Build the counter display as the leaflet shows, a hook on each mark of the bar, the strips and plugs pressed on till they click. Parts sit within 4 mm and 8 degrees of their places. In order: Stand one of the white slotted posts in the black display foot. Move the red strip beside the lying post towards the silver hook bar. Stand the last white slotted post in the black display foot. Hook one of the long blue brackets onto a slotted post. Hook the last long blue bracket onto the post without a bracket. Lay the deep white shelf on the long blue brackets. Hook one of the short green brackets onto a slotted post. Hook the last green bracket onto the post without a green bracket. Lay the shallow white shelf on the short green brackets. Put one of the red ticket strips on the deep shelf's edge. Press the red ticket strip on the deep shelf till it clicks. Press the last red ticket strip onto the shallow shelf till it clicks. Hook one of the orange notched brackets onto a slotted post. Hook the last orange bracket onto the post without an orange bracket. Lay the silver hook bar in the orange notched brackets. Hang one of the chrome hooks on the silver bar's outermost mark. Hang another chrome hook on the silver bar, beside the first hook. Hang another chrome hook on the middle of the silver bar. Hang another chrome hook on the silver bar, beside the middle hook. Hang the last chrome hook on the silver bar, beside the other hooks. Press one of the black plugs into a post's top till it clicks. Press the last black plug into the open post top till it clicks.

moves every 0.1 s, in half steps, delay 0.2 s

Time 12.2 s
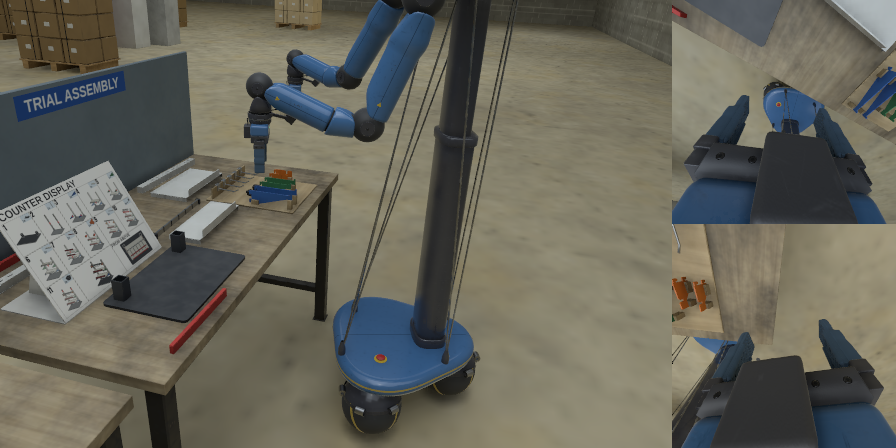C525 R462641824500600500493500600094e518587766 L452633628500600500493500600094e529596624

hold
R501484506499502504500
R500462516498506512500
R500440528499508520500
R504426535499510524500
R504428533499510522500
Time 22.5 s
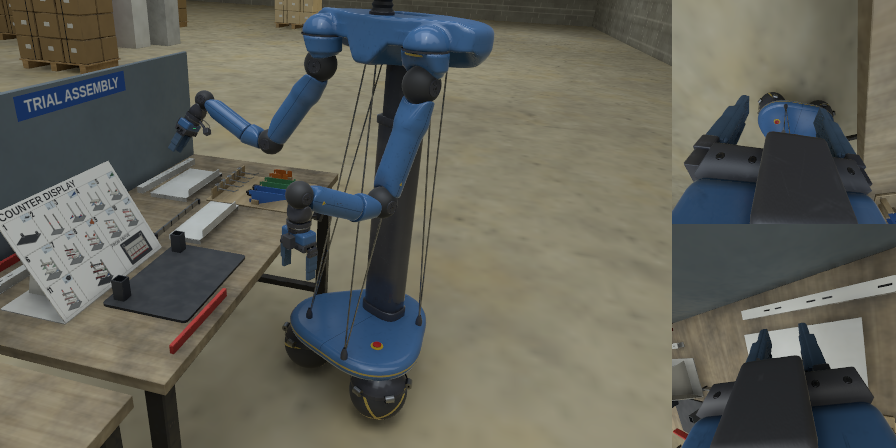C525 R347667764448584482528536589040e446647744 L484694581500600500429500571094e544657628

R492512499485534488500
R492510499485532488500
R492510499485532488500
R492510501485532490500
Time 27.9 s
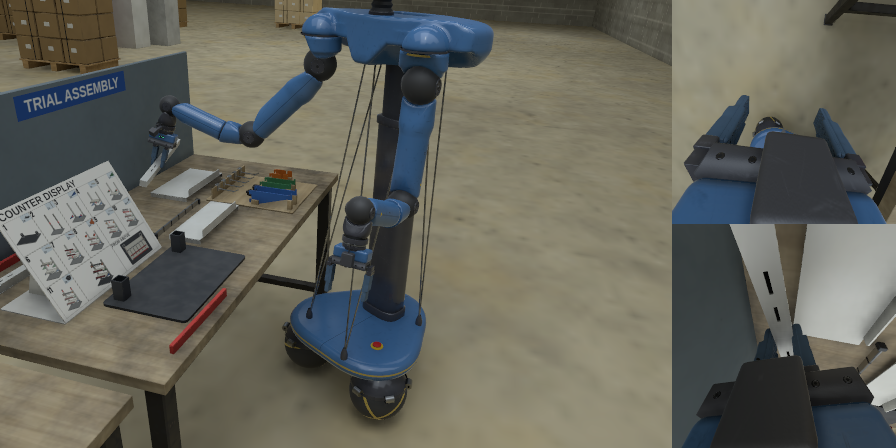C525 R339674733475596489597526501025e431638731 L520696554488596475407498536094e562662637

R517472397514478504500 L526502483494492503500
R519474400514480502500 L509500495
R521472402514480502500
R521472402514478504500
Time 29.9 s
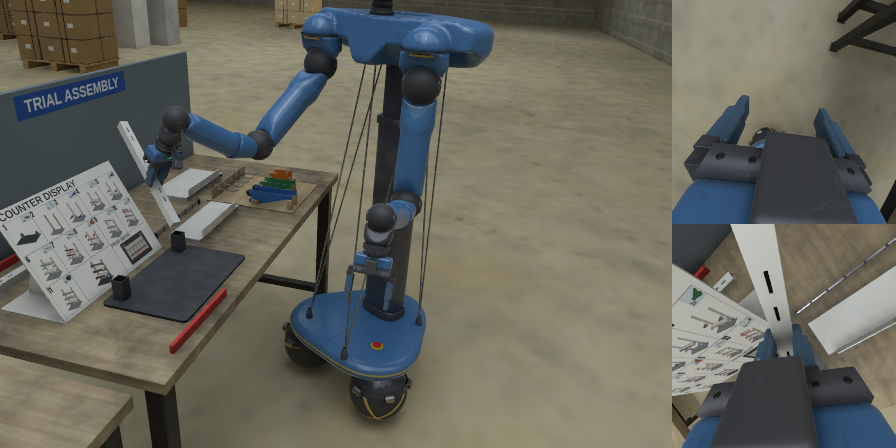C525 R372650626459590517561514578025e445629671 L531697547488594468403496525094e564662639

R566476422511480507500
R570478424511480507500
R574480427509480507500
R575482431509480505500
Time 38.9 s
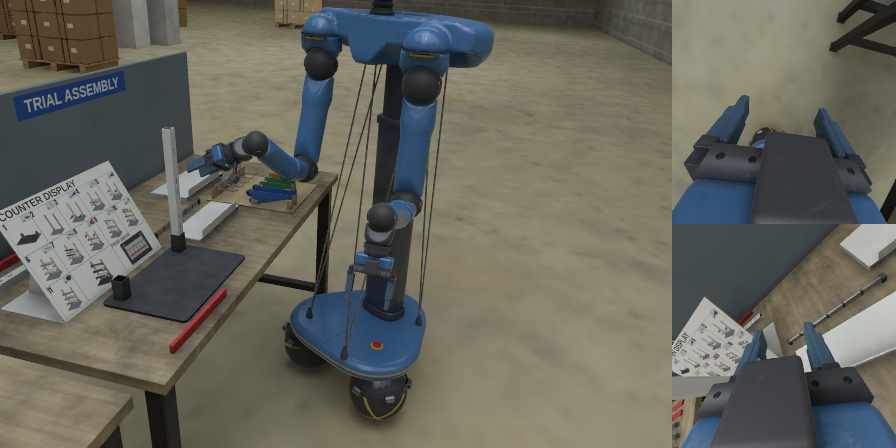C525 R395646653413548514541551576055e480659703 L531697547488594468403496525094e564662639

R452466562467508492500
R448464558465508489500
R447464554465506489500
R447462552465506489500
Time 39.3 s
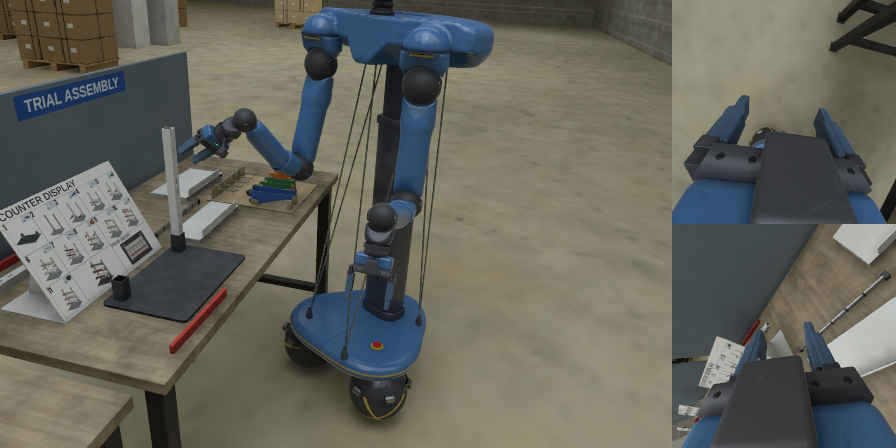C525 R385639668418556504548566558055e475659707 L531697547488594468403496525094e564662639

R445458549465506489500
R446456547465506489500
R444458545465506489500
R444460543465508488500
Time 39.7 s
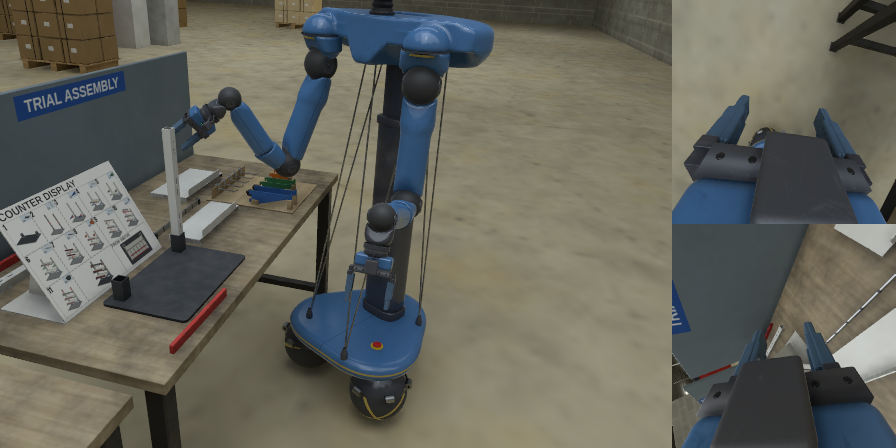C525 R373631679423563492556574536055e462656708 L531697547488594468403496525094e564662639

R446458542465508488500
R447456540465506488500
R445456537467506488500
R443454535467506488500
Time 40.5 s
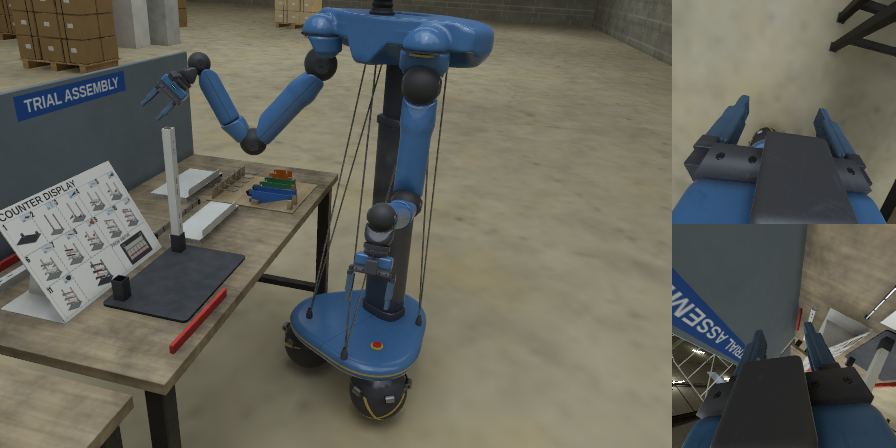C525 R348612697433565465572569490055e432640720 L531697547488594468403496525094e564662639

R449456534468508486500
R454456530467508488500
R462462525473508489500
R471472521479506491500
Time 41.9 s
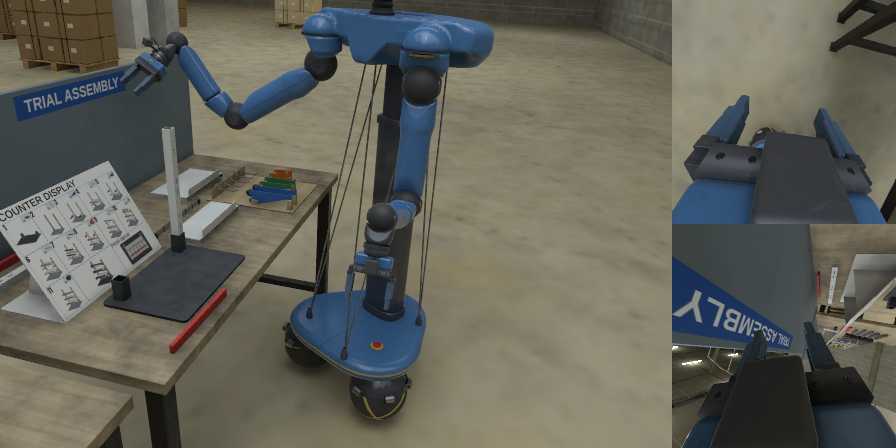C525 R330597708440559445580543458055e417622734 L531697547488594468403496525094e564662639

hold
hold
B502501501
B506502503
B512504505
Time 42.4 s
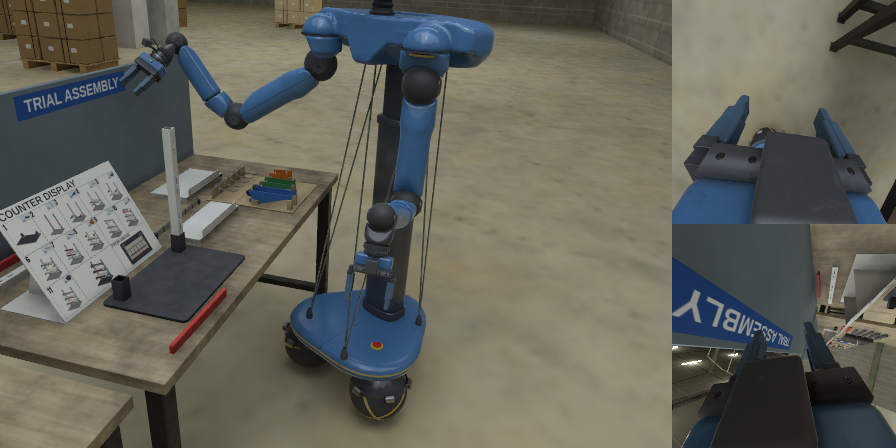C525 R330597708440559445580543459055e417622733 L531697547488594467403496524094e564662638

B517506506
R499502496500500500500 B522508508
B526510511
B530511512
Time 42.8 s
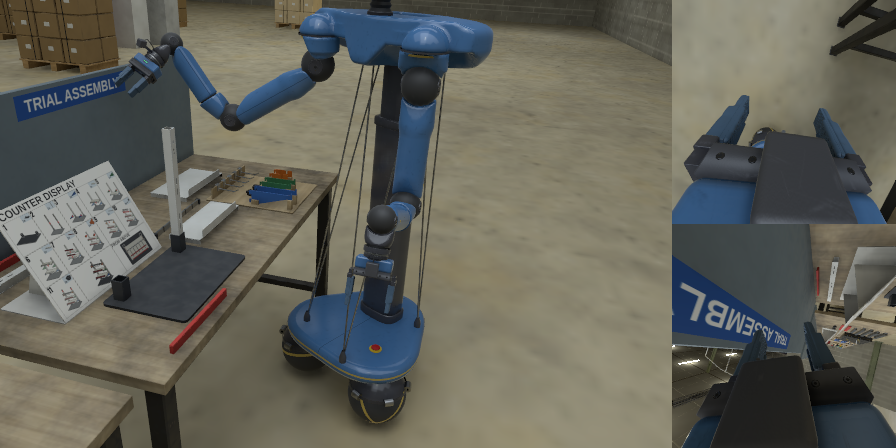C525 R327597700441559444581543460055e414622727 L531697541488594467403496523094e563662634

B533512513
B535513514
R498500498 B536514515
B537514515
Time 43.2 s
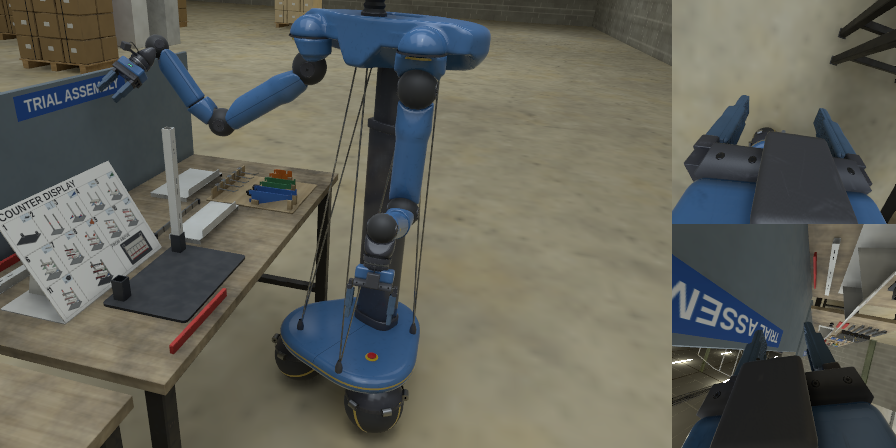C525 R321597678443558442582543463055e408622710 L531697528490594467402496519094e560662623

B538514515
B537514515
B535514514
B533513513
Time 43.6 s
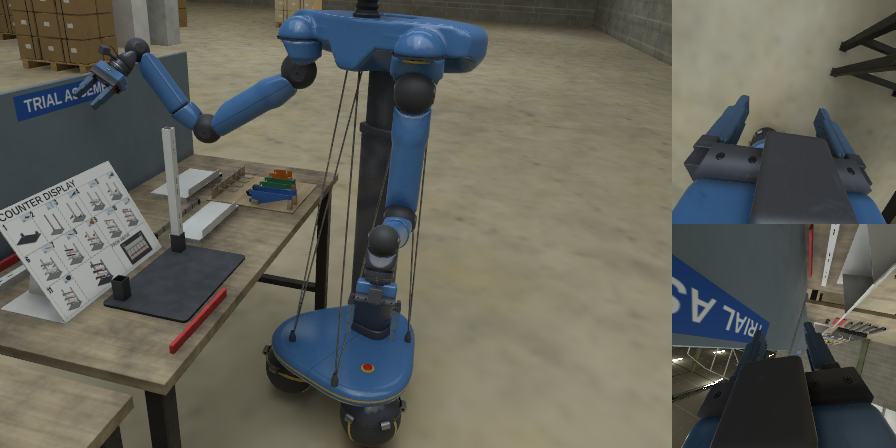C525 R315597651446558439584543467055e400622688 L532697511491594467401496515094e556662607

B531511512
B527510511
B522508509
B517506507
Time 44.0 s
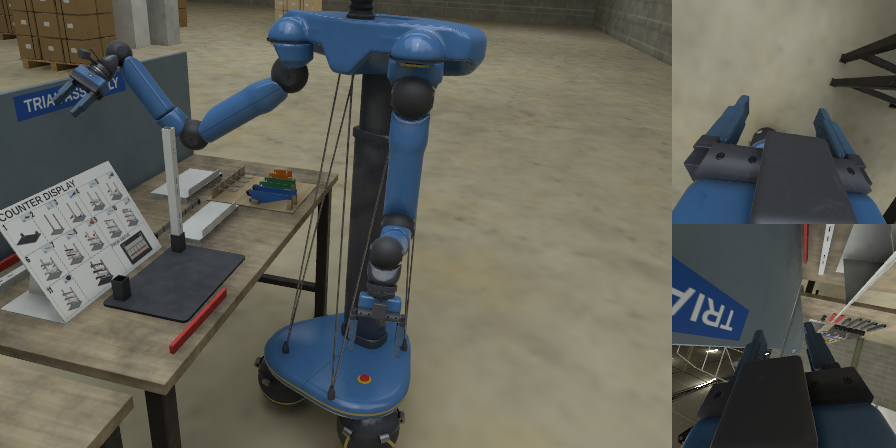C525 R311597628448559437585543470055e394622668 L533697496492594466401496511094e553662594

B513504505
B508503503
hold
hold
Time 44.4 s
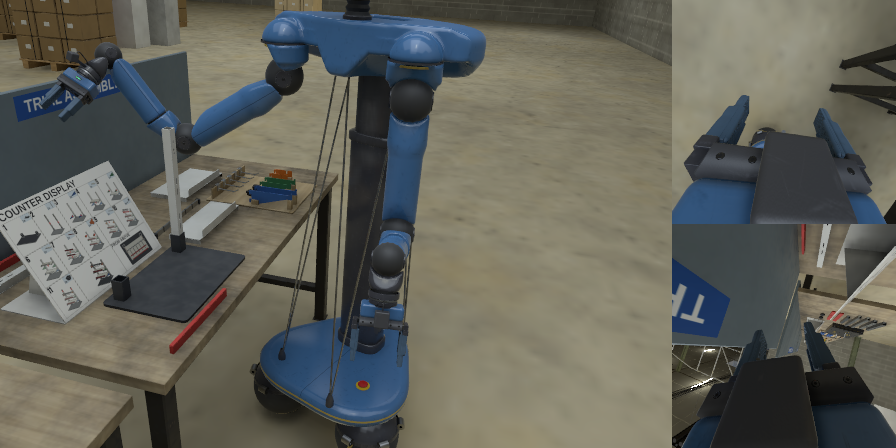C525 R309597617450559436586543472055e391622657 L534697490493594466400496509094e552662586

hold
hold
hold
hold
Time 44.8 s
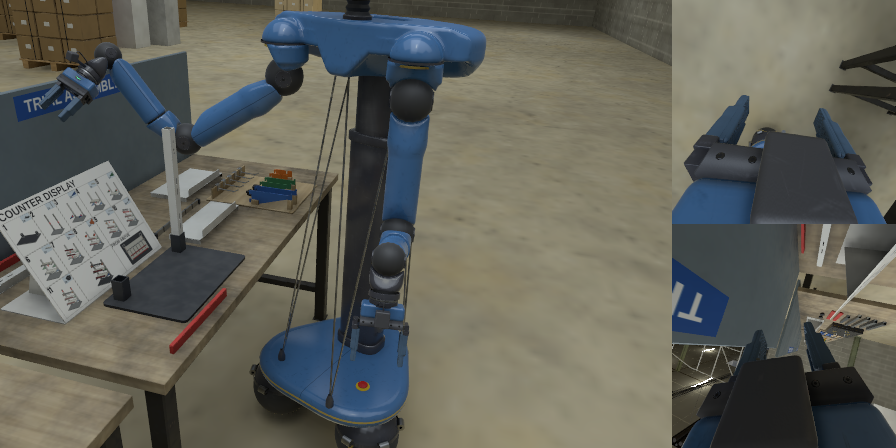C525 R310597617450558436586543472055e391622656 L534697490493594466400496509094e552662585

R500502500 L500502500
R500508502e500510500 L500508500e500510500
R502520502e500522500 L500522500e500524500
R500534500e500536500 L500536500e500536500
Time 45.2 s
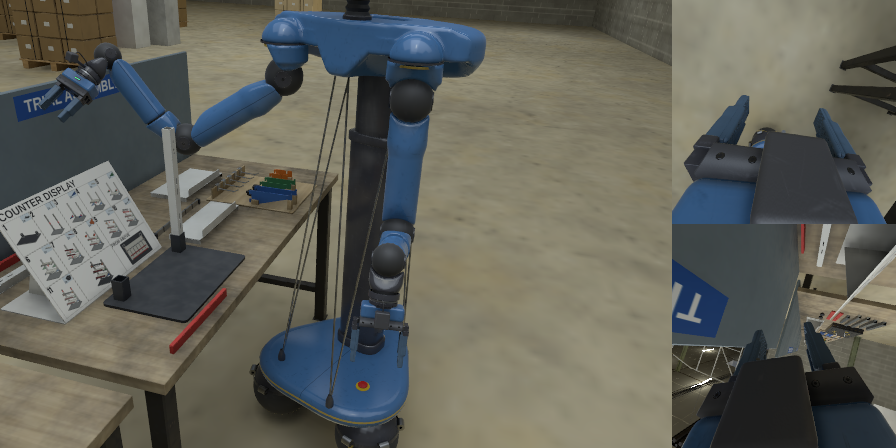C525 R309597617450558436586543472055e391622656 L534697489493594466400496509094e552662585

R500546498e502544500 L500546500e500542502
R500554498e504550501 L500552500e500542502
R500546500e502544500 L500546500e500542502
R500542502e500542500 L500542500e500542502
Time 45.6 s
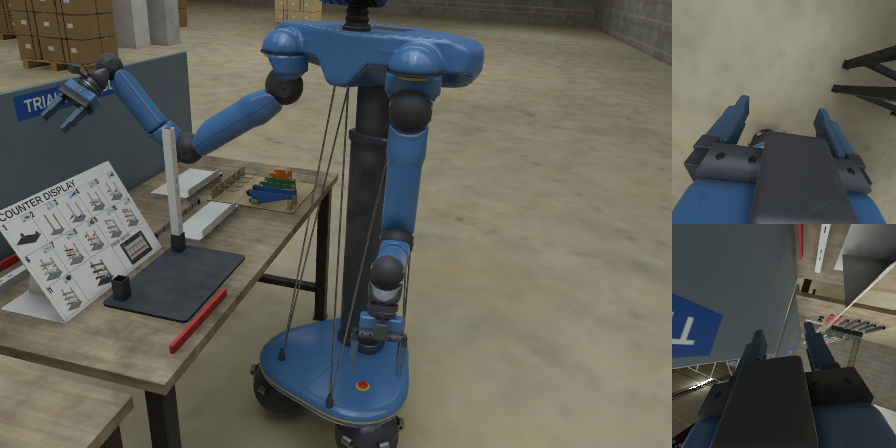C525 R309606617450559436586543472055e391630656 L534706489493594466400496509094e552669586

R500540502e500542500 L500540500e500542500
R500540500e500540500 L500540500e500542500
R500540498e500540500 L500540500e500540500
R502538500e500540500 L500538500e500540500
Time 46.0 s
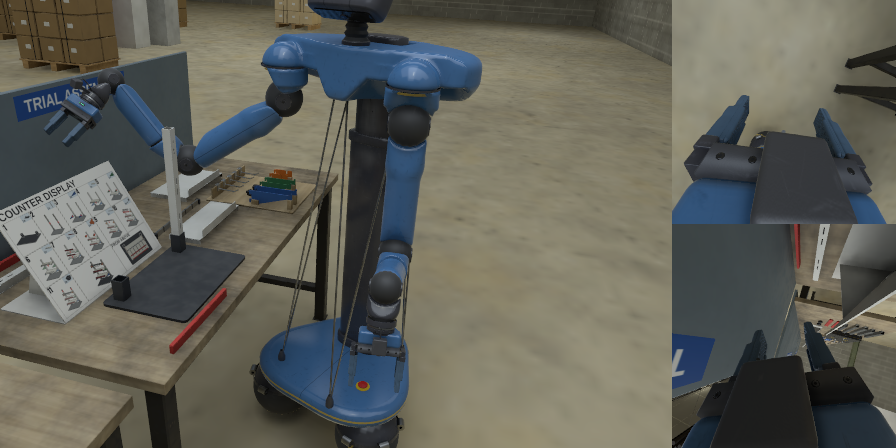C525 R309616617450558436586543472055e392640656 L534716489493594466400496509094e552678586

R502538500e500540500 L502538500e500540500
R500536500e498538500 L502536500e500540500
R500534500e498538500 L500534500e500540498
R500528500e494534499 L500528500e499540496
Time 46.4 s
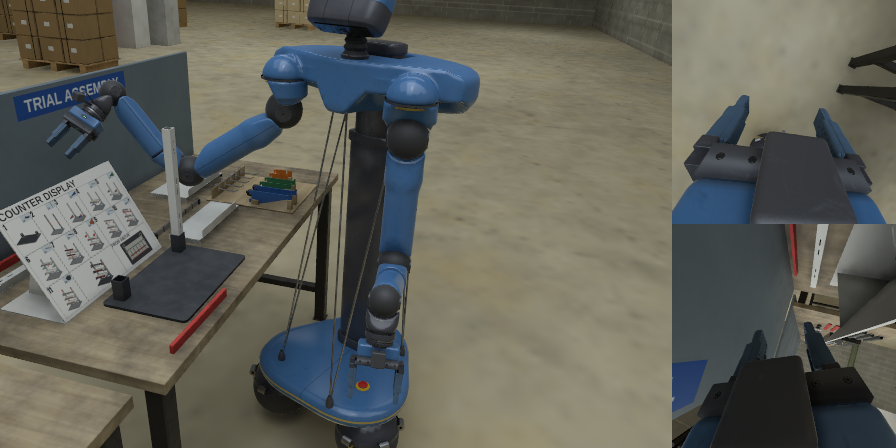C525 R309626617450558436586543472055e392651656 L534726489493594466400496509094e552689586

R500516500e496520499 L500516500e500526498
hold
hold
hold
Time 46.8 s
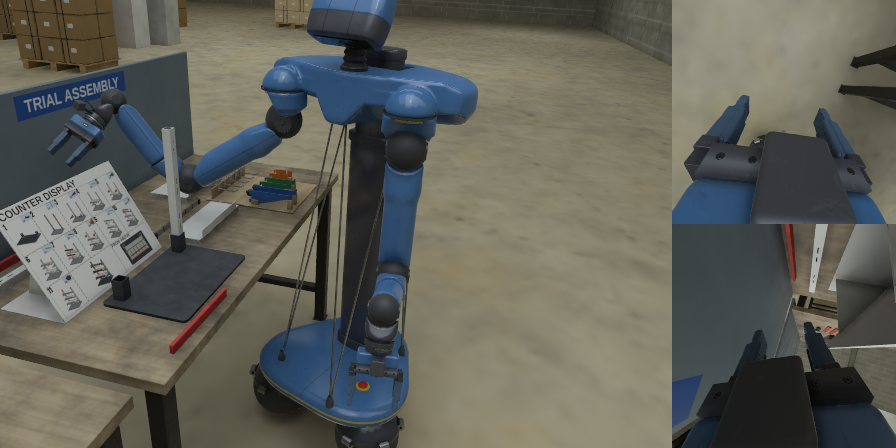C525 R309630617450559436586543472055e391655656 L534730489493594466400496509094e552695585

hold
R498504500500500500469
R492526499
R486552498
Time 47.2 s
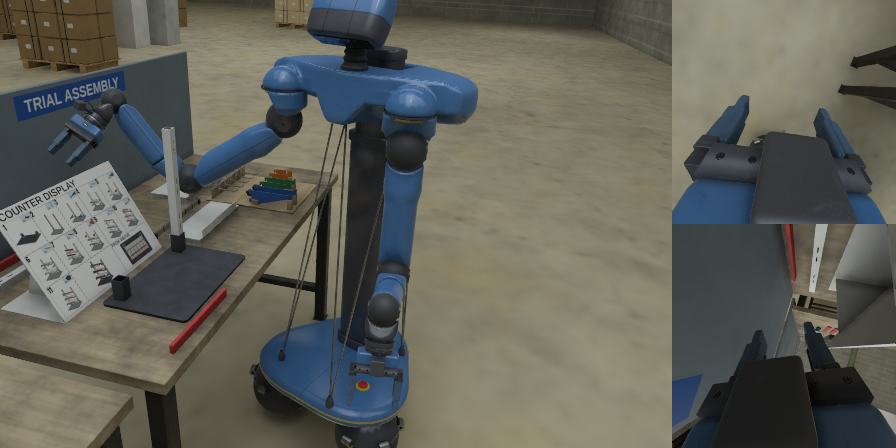C525 R309630617450558436586543472055e391655656 L534730489493594466400496509094e552695585

R480576497
R476590497
R474594497
R474594499
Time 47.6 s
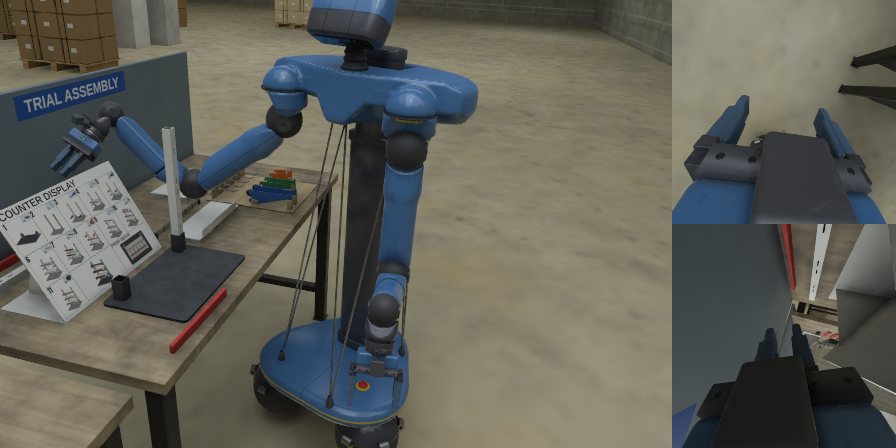C525 R306643616450559436586543472024e394659655 L534730489493594466400496509094e552695585

R476596497
R478598495
R478598495
R478594497500502500500
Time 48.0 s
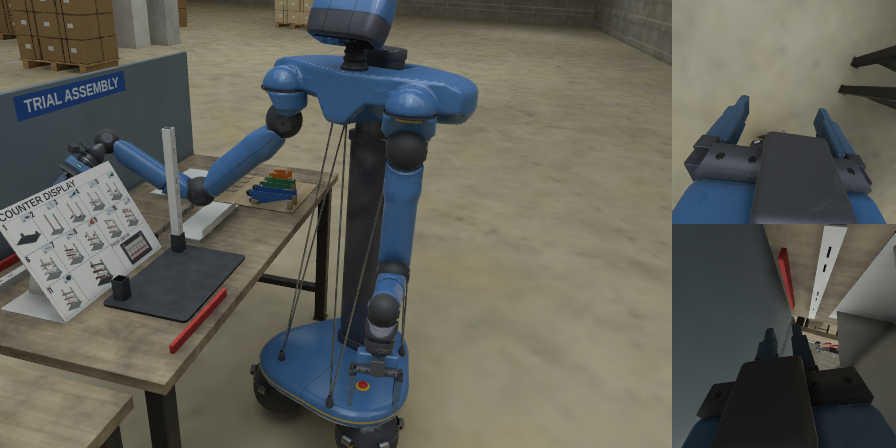C525 R300664615450559436586543472024e399666655 L534730489493594466400496509094e552695585

R482574500
R488552500
R494526501
R498508500
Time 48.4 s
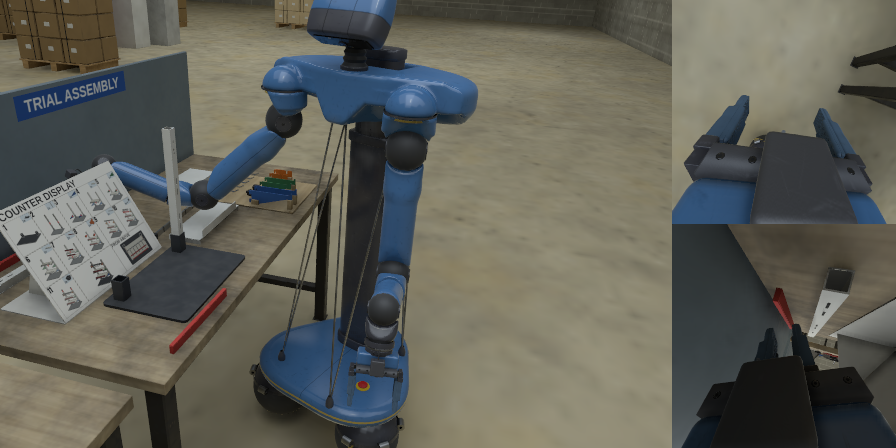C525 R296684615450559436586543471024e402668655 L534730489493594466400496509094e552695585

hold
hold
R487512494498500500500
R473526489
R470532486
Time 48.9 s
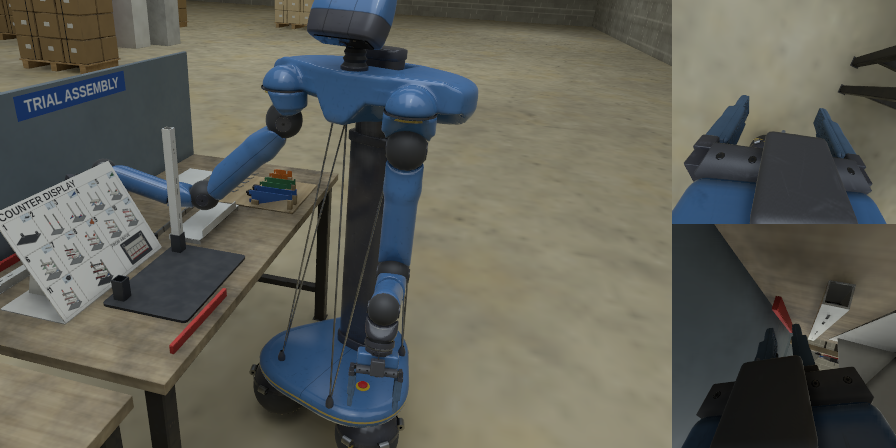C525 R295685614450558437586543471024e402668655 L534730489493594466400496509094e552695585

R474528483
R480522481
R484518482
R486516484
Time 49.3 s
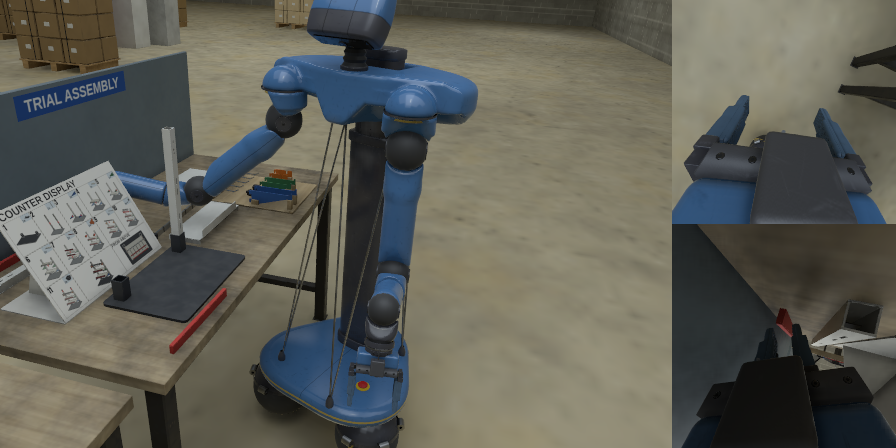C525 R289691611450558436586542471024e398664654 L534730489493594466400496509094e552695585

R488514486
R493508491
hold
hold
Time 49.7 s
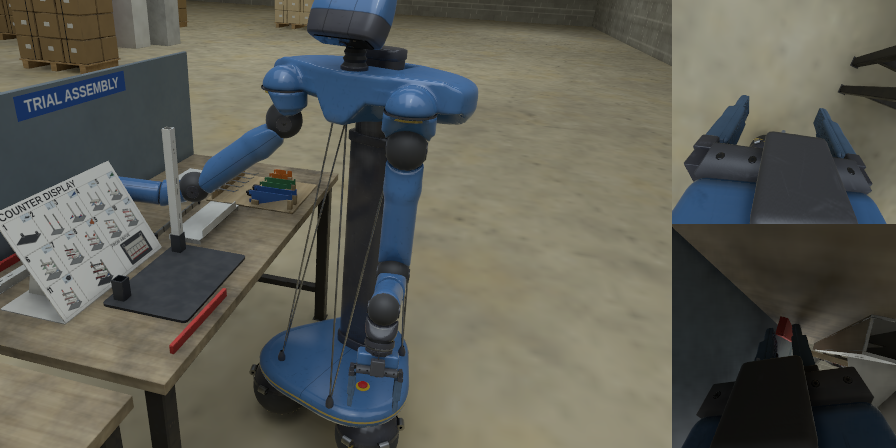C525 R286695608450558436586542471024e395660652 L534730489493594466400496509094e552695585

hold
R500502500500500500476
hold
hold
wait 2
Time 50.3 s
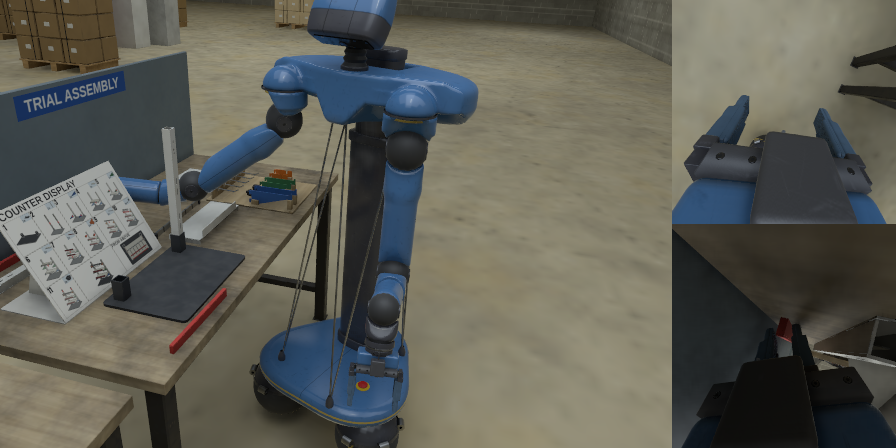C525 R286695607450558436586542471023e395660652 L534730489493594466400496509094e552695585

hold
hold
hold
R508488515
R520478533498498498500
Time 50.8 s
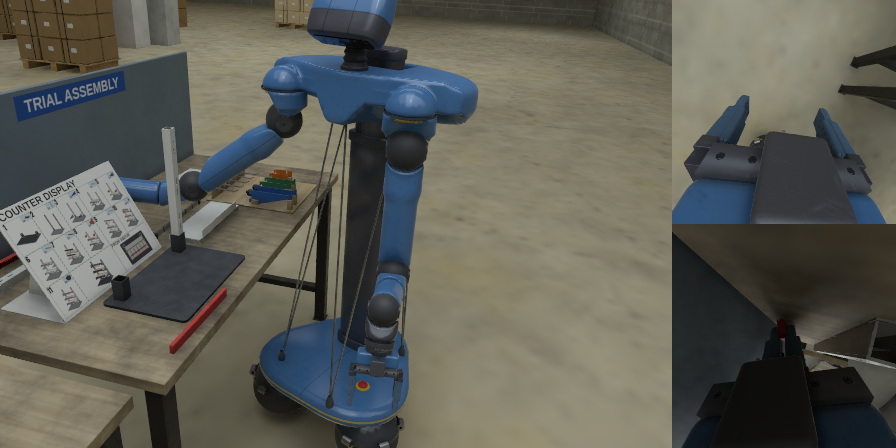C525 R286695607450558436586542471009e395660652 L534730489493594466400496509094e552695585

R528476550499498494500
R532482563497498490500
R533484573496498485500
R533488577496498485500
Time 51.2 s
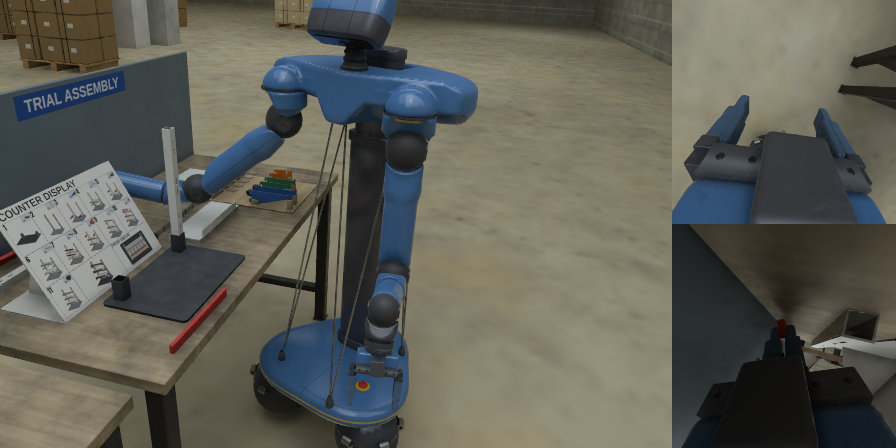C525 R291691617453560435588538472009e398664657 L534730489493594466400496509094e552695585

R534490581496500485500
R540492584494500483500
R541492586494500483500
R539494586494500483500
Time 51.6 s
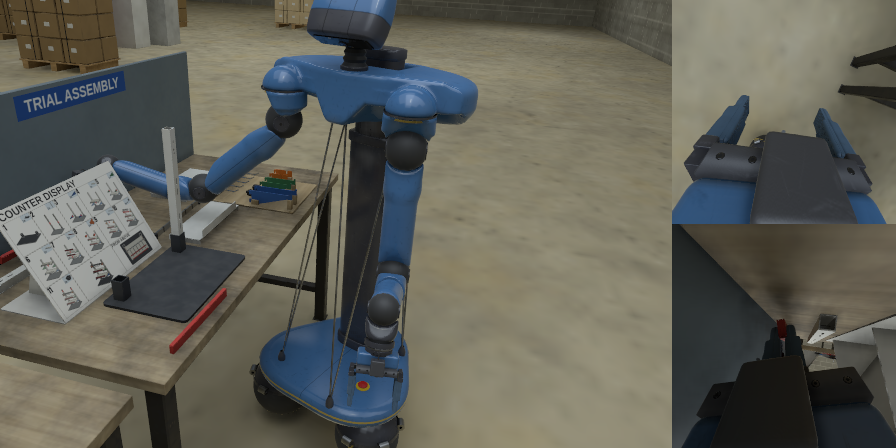C525 R298689633459562433591529471009e400666663 L534730489493594466400496509094e552695585

R540492584494500483500
R538492581494500483500
R532494569496502485500
R524494551497502490500
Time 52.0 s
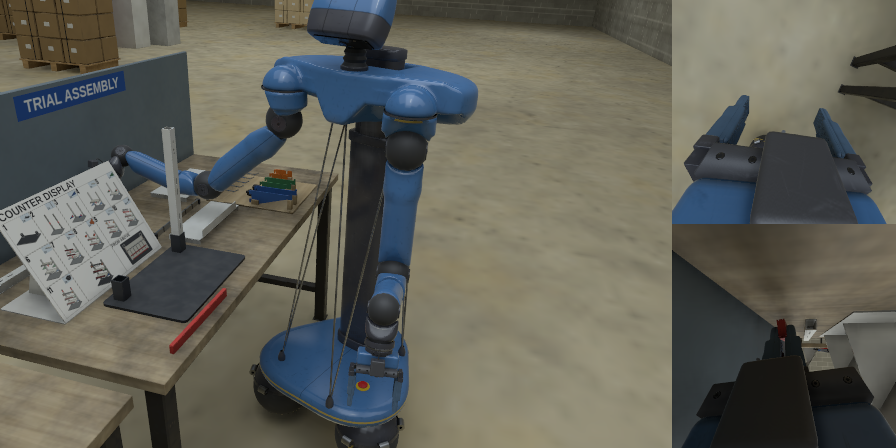C525 R307688651467564431594516470009e402666672 L534730489493594466400496509094e552695585

R513496528
hold
hold
R500498500498500500500 L500498500
